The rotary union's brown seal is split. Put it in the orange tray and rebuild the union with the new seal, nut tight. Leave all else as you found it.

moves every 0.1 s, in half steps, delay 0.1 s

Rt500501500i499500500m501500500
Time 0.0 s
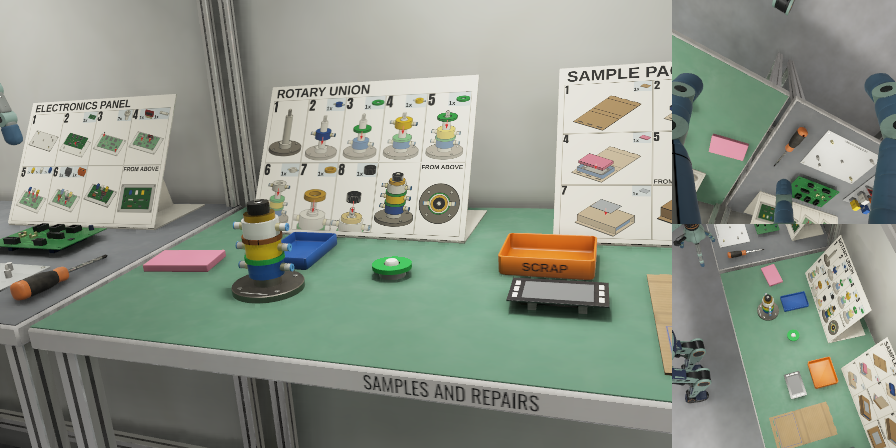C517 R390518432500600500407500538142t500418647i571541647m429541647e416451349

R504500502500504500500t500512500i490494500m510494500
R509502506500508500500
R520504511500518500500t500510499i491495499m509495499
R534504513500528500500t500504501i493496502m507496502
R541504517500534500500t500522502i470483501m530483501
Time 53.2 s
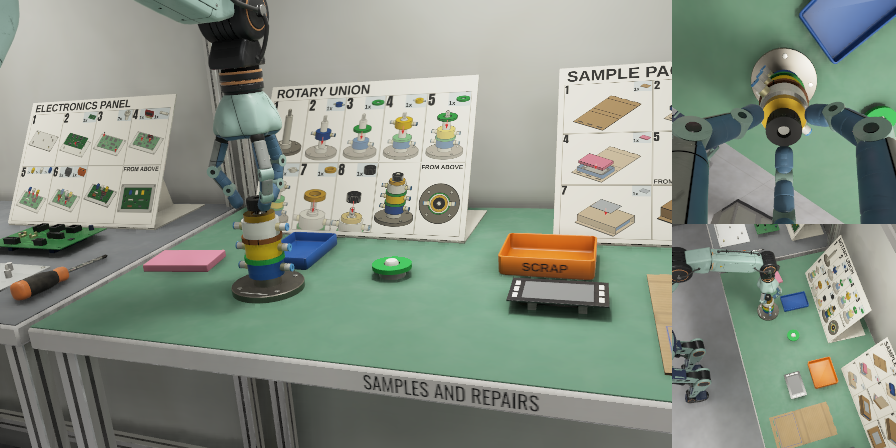C517 R468553470500600500598500482042t500471647i525515647m475515646e432471393

R500500500500606500500
R500500500500606500500
R500500500500606500500
R500500500500602500500
R500500500499594498500
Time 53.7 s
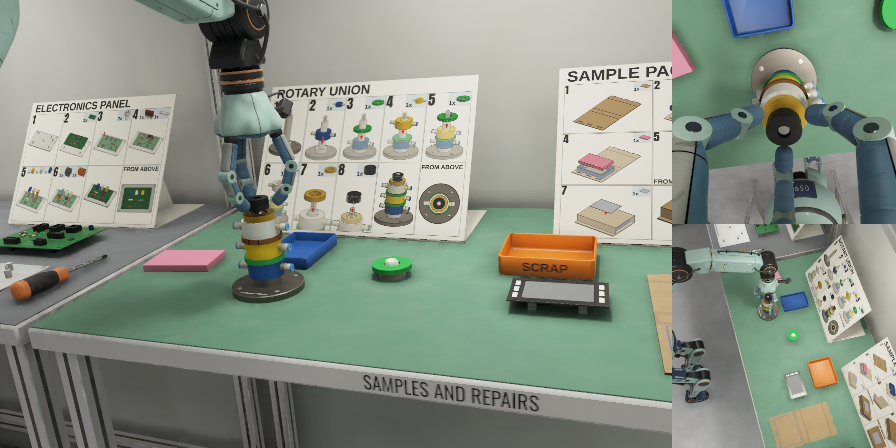C517 R467553470500600500539500408042t500471647i525515647m475515646e432471393

R500500500499570498500
R500502500500546500500
R500502500500522500500
hold
hold
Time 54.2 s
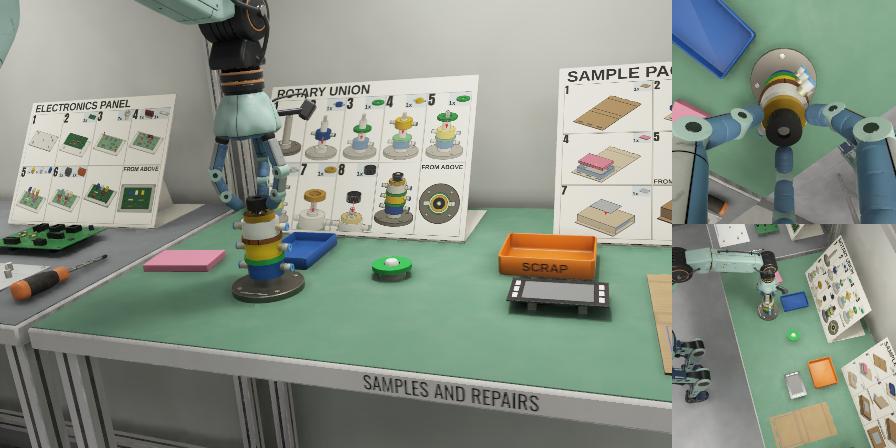C517 R468553470500600499483499401042t500471647i525515647m475515646e432471394

hold
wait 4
Rt500505500i496497500m504498500
hold
Rt500505500i495497500
Rt500505500i495497500m504498500
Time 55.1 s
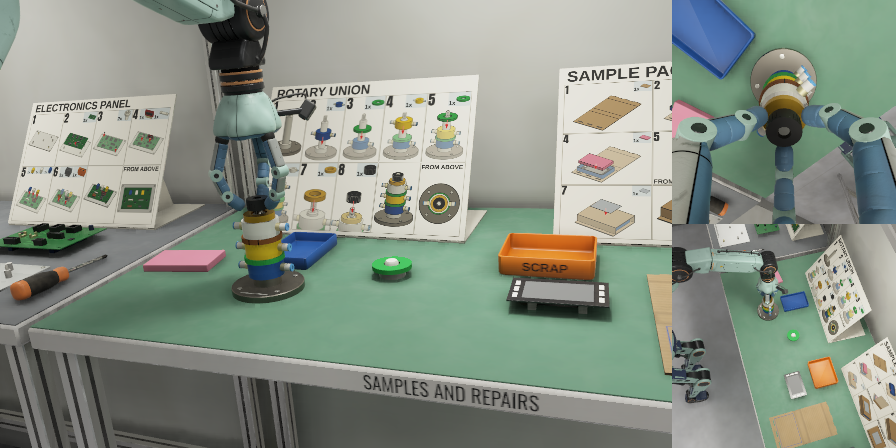C517 R467553470500600499483499401033t500476647i522512647m478513646e432471394

Rt500505500i495497500m504498500
Rt500505500i495497500m503498500
Rt500500499i499500499m504497500
R500502500t500517491i479488487m520488489
Rt500533479i461478467m537478470
Rt500536476i459476462m540477464
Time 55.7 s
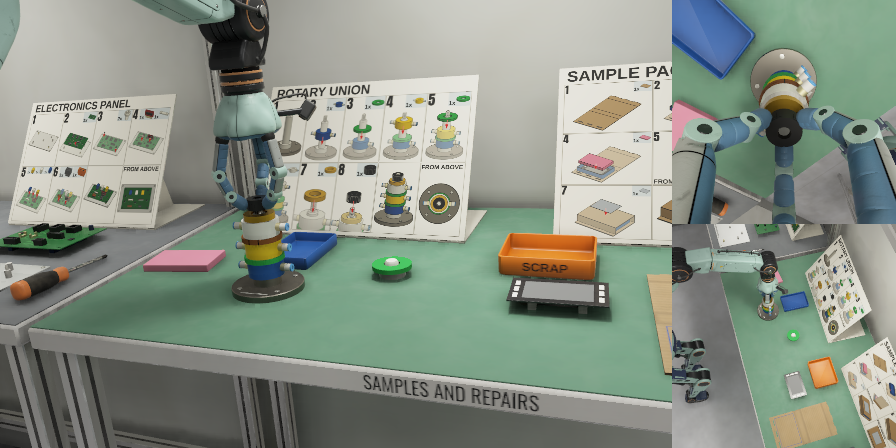C517 R467554470500600499483499401025t500480646i518510646m482511646e432471394

Rt500531480i463478469m536480470
Rt500531481i464478470m536480471
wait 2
R500496500
R500494500500498500500
R500494500500486500500t500532479i462476466m537478467
R500494500502470499500t500536475i459475460m541476461
R500494500502444499500t500539471i456473453m543475455
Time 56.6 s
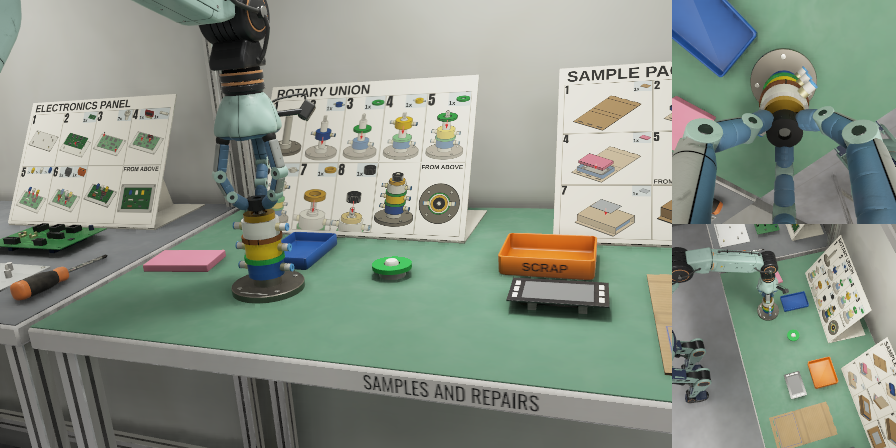C517 R468554470500600499494499400024t500481645i517510646m482511646e432471394

R500494500500420500500t500540469i455472450m545474451
R500494500500406500500m545474452
R502494499501400502500i455473451
R502494499501400502500
R502494499500398500500
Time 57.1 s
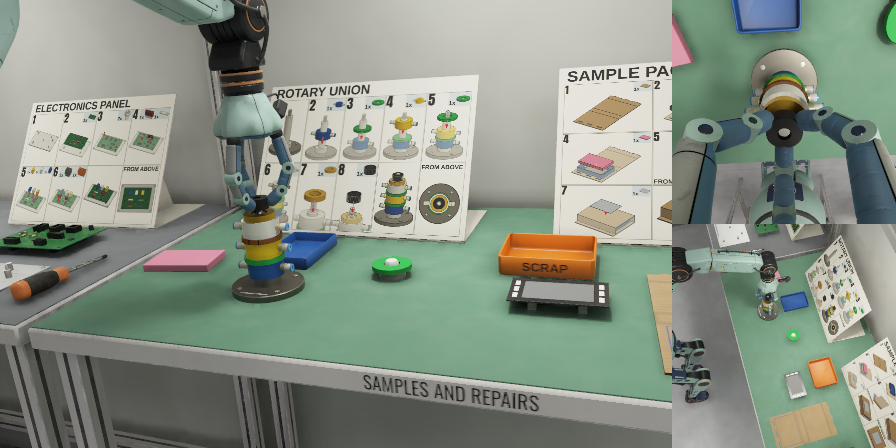C517 R467554470500600500564500423023t500481645i516510646m482510646e432471394

R502494499500398500500
R502494499500398500500
R502494499500400500500
R502494499500400500500
R502494499500398500500
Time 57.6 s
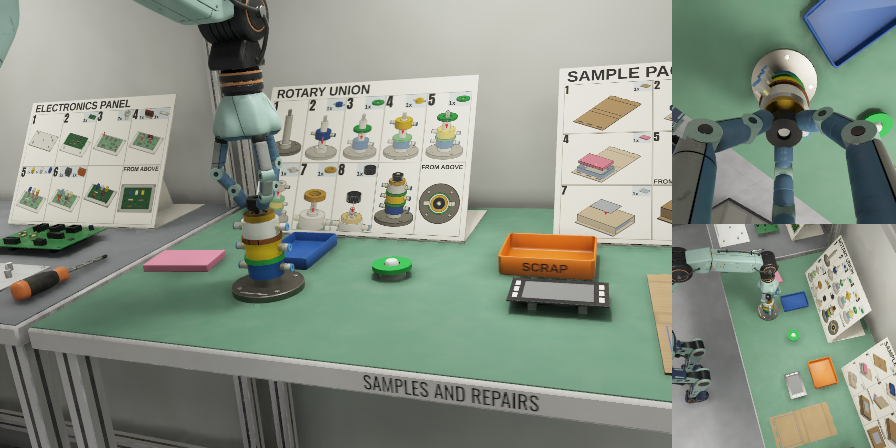C517 R467554470500600500600500508023t500481645i516510646m482510646e432471394

R500494500500400500500
R501494502500398500500
R503494500500398500500i456472451m545475451
R501498502500398500500
R501500502500400500500
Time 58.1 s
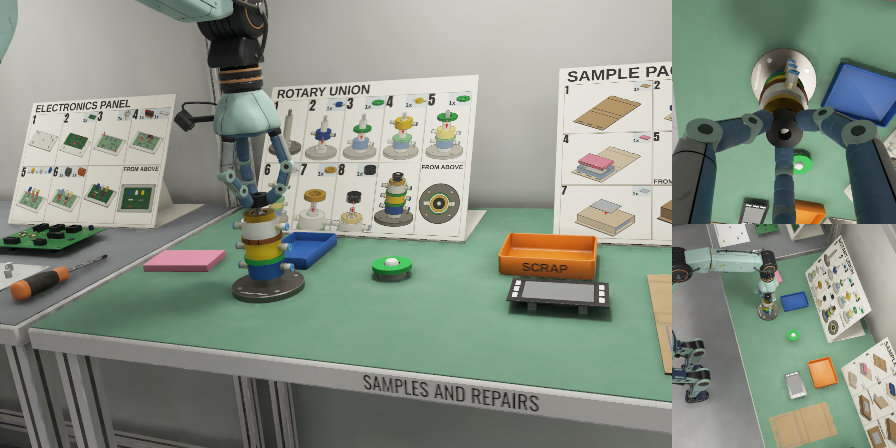C517 R467553470500600500552500586023t500481645i517510646m483510645e432471393

R501502502500400500500
R501502502500398500500
R501504502498402501500m544474453
R501502502500410500500
R500502500500432500500
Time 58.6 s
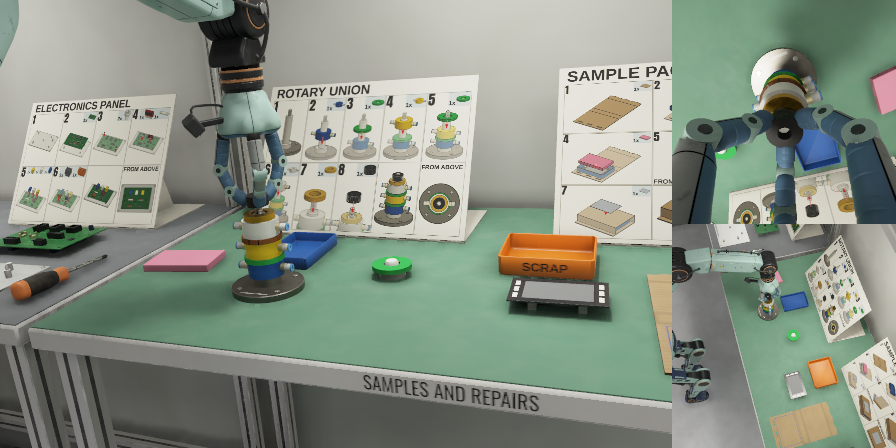C517 R467553470500600500463500593023t500481645i518509646m484511645e432471393

R500502500500456500500
R500500500499480498500
R498498501t500538472i455475455m541474457
R498498501500500500500t500535476i457477461m538475463
Rt500531482i461479469m533477472
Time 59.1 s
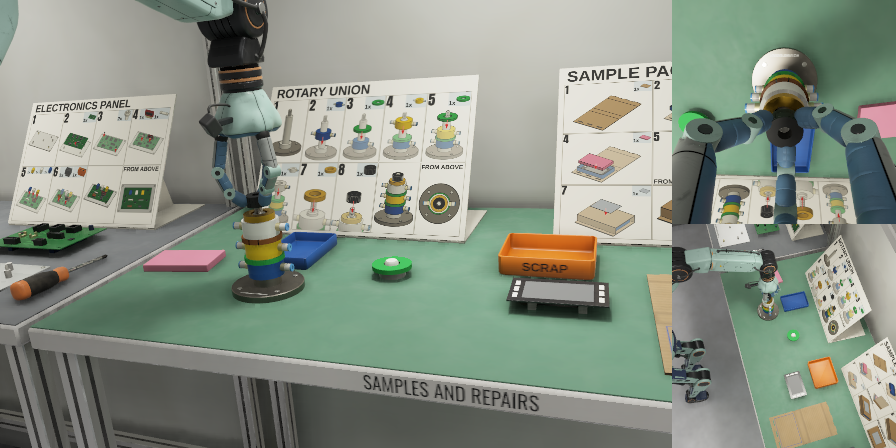C517 R467553470500600500438501579023t500481645i519508646m484512645e432471393

Rt500534478i458478463m536476466
Rt500537474i455476456m540474460
Rt500534478i459478464m536477467
R501496502t500534477i459477463m537476466
R501490502t500538473i456476456m540475460
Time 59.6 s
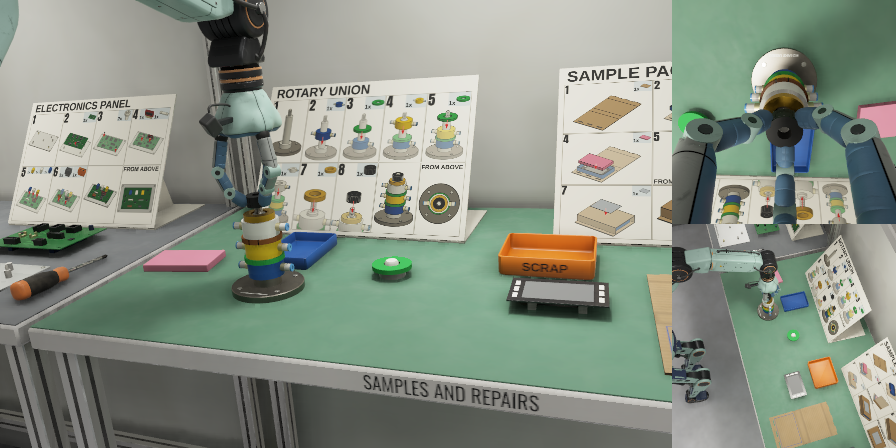C517 R467552470500600500438500579023t500481646i518509646m484511645e432471393

R501484502t500541469i453475450m542473454
R503478500
R503474498
R505472489t500537474i456476457m539474461
R509474472t500532480i460478466m535477470
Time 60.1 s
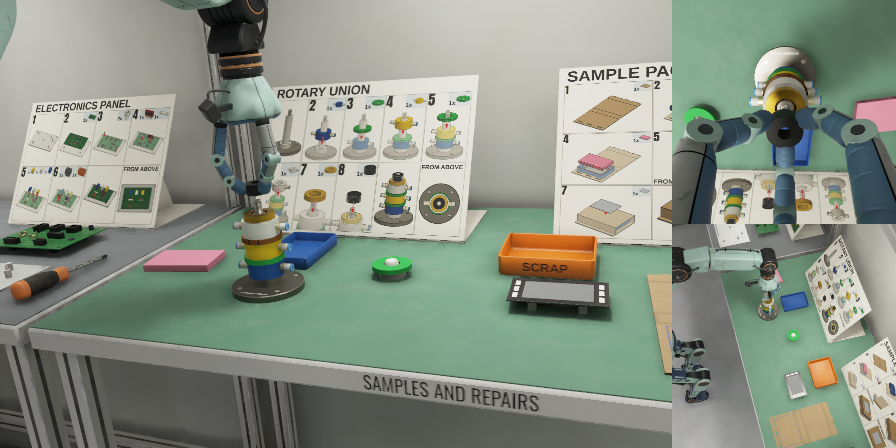C517 R468547470500600500438500579023t500481646i518509646m484511645e431471393

R516480453t500535475i457476459m538475463
R521494436t500539472i454475453m541473457
R529506426t500540469i453474449m542473453
R529516423m542473454
R526524426
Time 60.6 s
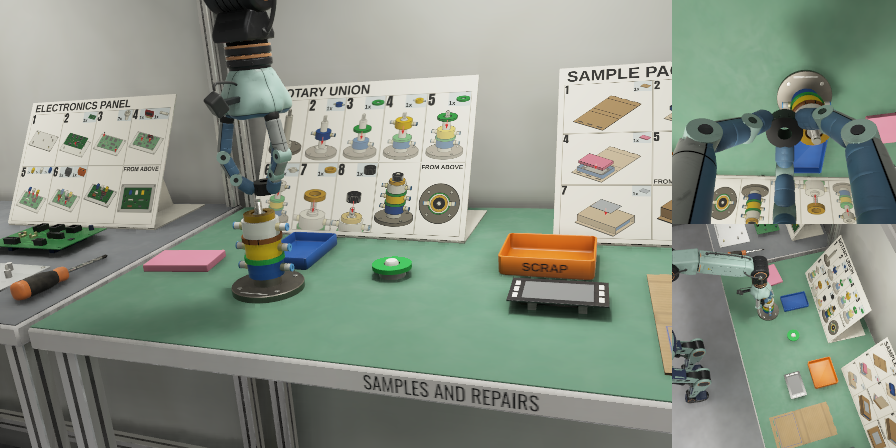C517 R474546455500600500438500579023t500481646i518509646m483511645e430464383

R524540432
R521554439
R516566450
R510570462
R504574478
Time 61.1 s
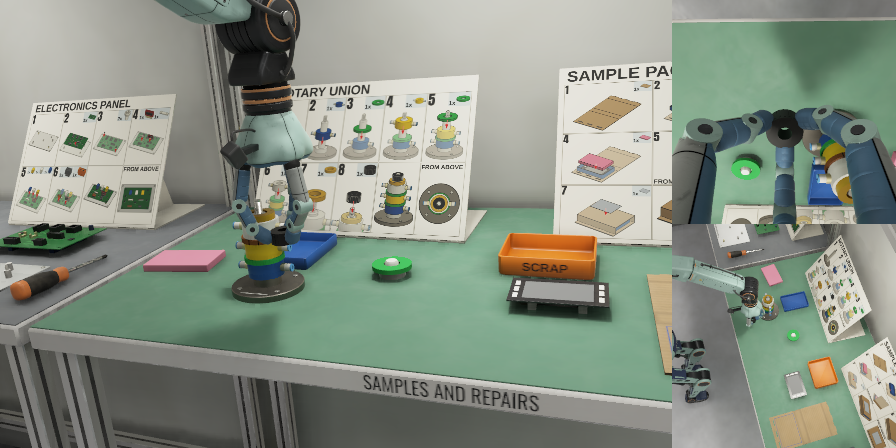C517 R479559438500600500438500579023t500481645i518510646m483511645e430461376

R503576491
R502572499
R500566500
R500550500
R500538500
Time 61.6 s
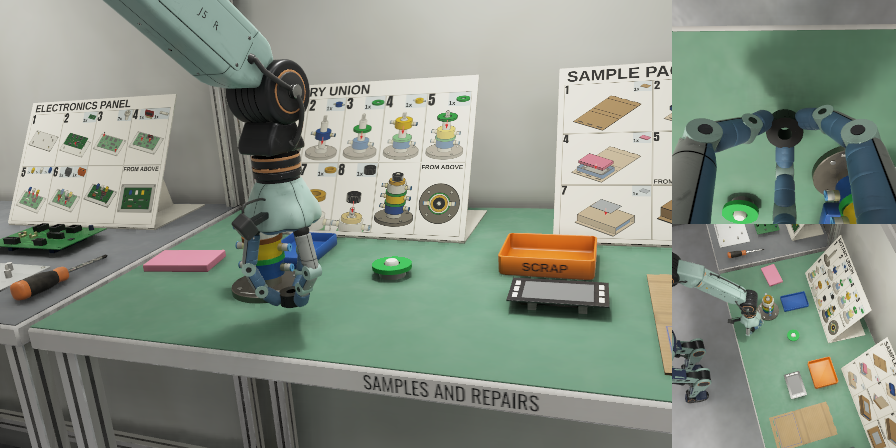C517 R480579436500600500438500579023t500481645i518510646m483511645e435465381

R498522501
R498512501
hold
R500502500
hold
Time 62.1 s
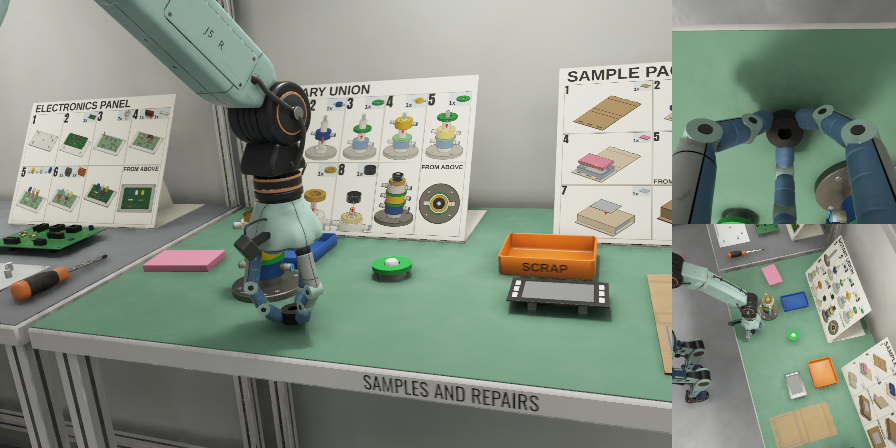C517 R480583437500600500438500579023t500481645i518510646m483511645e436467384

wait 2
R500500500
R498502501
R498504501
R499506498
R499506498
R500504500
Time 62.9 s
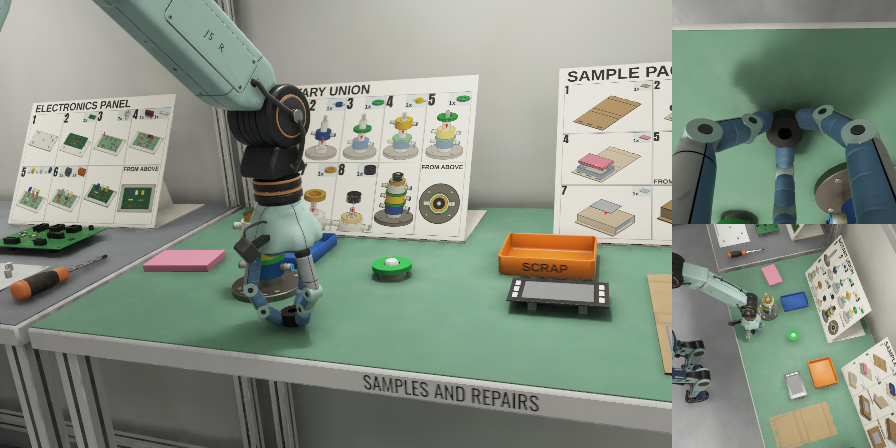C517 R479584437500600500438500579023t500481645i518510646m483511645e436467384

Rt501540470m542472454
hold
R500500500
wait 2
Rt501523488i470484480m526483482
Rt500501500i499500500m501500500
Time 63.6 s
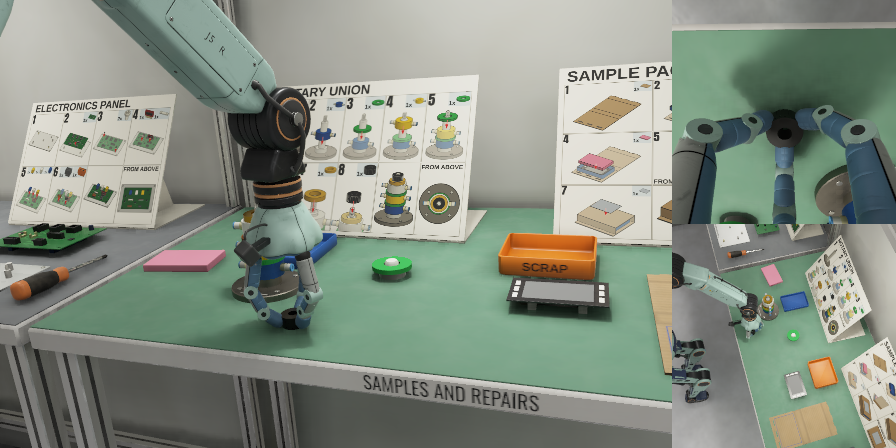C517 R479585437500600500438500579023t500481645i518510646m483510645e437467384

Rt500498500i501501500m499501500
Rt500496500i503501500m497501500
Rt500492500i507504500m494503500
Rt500491500i508504499m493504500
Rt500494501i506503500m495503501
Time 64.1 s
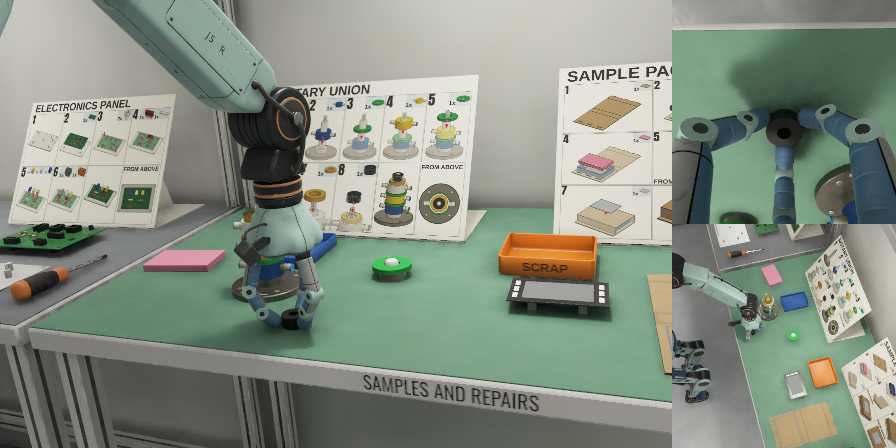C517 R479585437500600500438500579032t500476646i521512647m479513646e437467384

Rt500498500i502502500m498501501
hold
R499498498
hold
R500500500
hold
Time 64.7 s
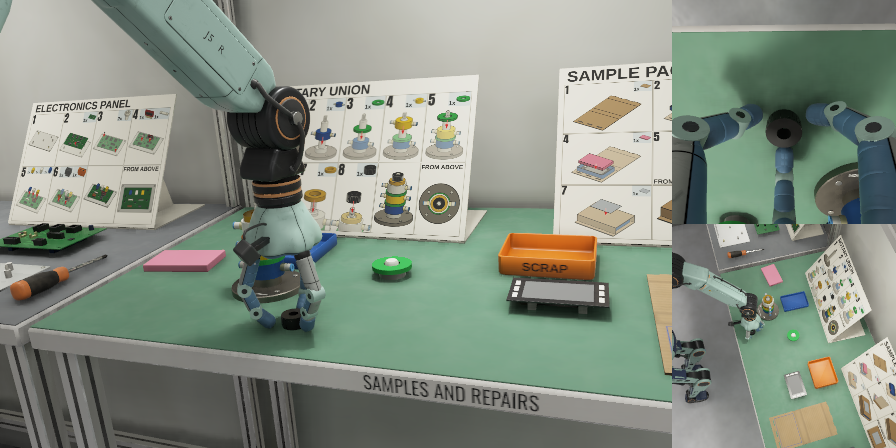C517 R479585436500600500438500579044t500470646i526515646m475515647e436467384

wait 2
R500494500t500493500i505503500m494503500
R500486500t500486500i512507500m487507500
R500470500i511506500
R497452500
R497432500
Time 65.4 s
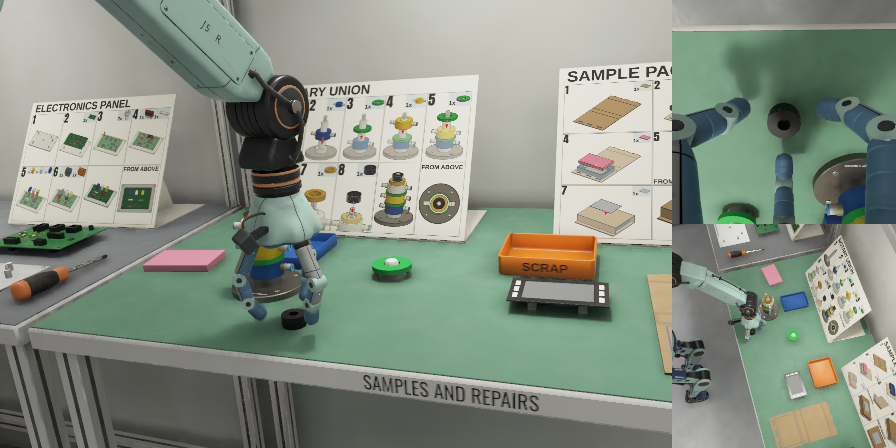C517 R479580437500600500439500579068t500458646i536521647m464521647e435466383

R501416502
R502406506
R499402516
R492410530
R485420542
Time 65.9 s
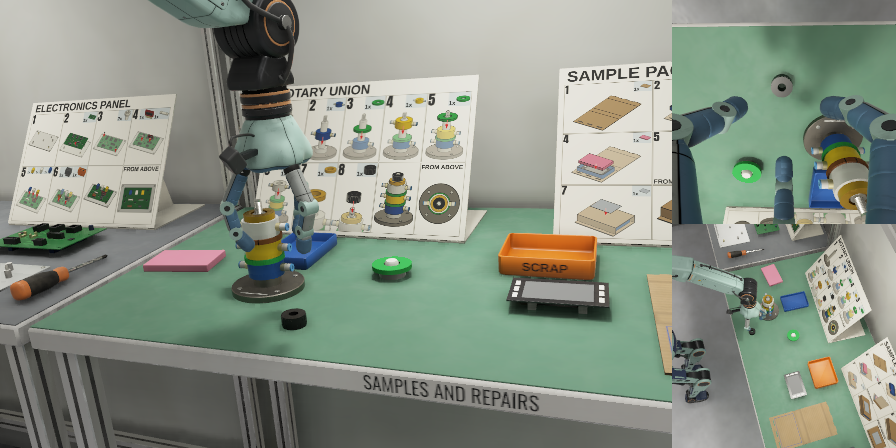C517 R479556439500600500439500579071t500456646i538522647m462522647e430460376

R478440559
R471458574
R467478586
R467492589
R473504580
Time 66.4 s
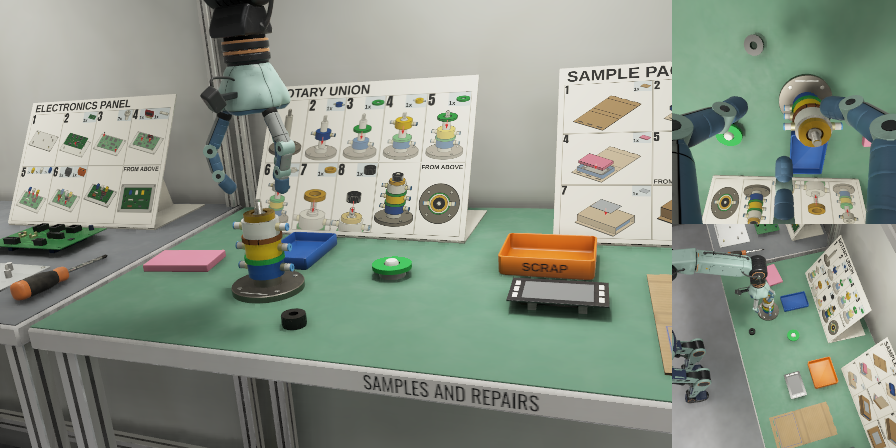C517 R471543460500600499439501579071t500456646i538522647m462522647e430465385

R481514564
R486528544
R491540526
R495546511
R498546501
